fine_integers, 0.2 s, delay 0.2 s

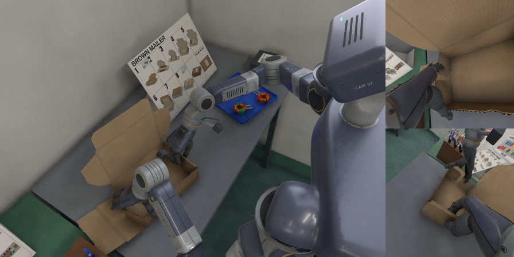R 473 -24 49, 2 4 -100, 32 95 5, 3, tips 15 41 122, 23 58 124, 9 59 123, -11 43 55, -22 41 50. L 492 194 57, -21 2 -98, -97 -16 20, 96, tips -8 -1 121, 22 -130 107, 4 -130 108, -12 -130 104, -31 -125 84. Base. Camera 105 477 922, 35 -56 -75, -88 -47 -6
47342,-2402,4883,5030,30906,706,274,1516,4078,12248,2295,5821,12398,934,5884,12348,-1056,4335,5546,-2195,4137,5022,49167,19356,5655,22935,-19493,-2568,9600,-775,-124,12144,2171,-12974,10651,388,-12995,10831,-1213,-13050,10441,-3089,-12490,8357,0,0,0

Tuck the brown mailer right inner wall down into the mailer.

47338,-2378,4828,5140,31167,-838,0,2038,7445,10276,2077,4275,11719,553,4434,11580,-1064,4341,5623,-2115,4060,5117,49178,19420,5540,23018,-19386,-2548,9600,-558,-773,12366,1566,-13105,10498,658,-12461,11084,-1221,-13026,10477,-3082,-12504,8354,0,-1,4
